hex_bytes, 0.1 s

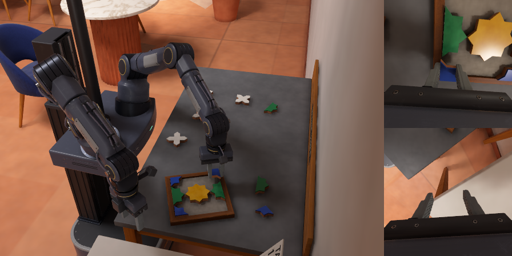R -203 915 749, 0 100 1, 72 0 -69, 60. L 57 996 1018, 0 100 0, -99 0 -14, 30. Base. Camera 1044, -2 61 79, 100 3 0

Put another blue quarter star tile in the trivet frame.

8008008008008008007498017FF80B800800800D40800800800
